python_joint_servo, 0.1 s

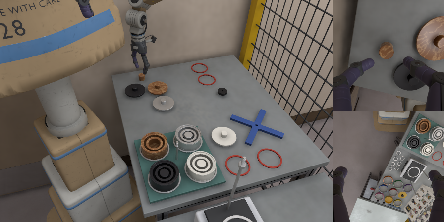R joints 149 -5 -100 82 -84 60 85, 281 -35 586, 0 0 -100, 0 100 0, 126, tips 0 -74 146, 0 74 147. L joints -21 64 -123 100 61 -29 -112, -191 419 67, 0 0 -100, 100 -3 0, 46, tips 0 31 146, 0 -31 146. Torso joints 683. Base. Camera 660 -111 740, -57 45 -69, 63 78 -1
right.servo_j([2.605, -0.089, -1.744, 1.439, -1.471, 1.056, 1.487])
right.gripper.move(0.126)
right.move_thumb(0.000, -0.074, 0.146)
right.move_index(0.000, 0.074, 0.147)
left.servo_j([-0.375, 1.110, -2.144, 1.744, 1.066, -0.514, -1.947])
left.gripper.move(0.046)
left.move_thumb(0.000, 0.031, 0.146)
left.move_index(0.000, -0.031, 0.146)
torso.move(0.683)
base.move(0.000, 0.000, 0.000)

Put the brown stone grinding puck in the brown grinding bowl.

left.servo_j([-0.368, 1.088, -2.134, 1.696, 1.026, -0.520, -1.913])
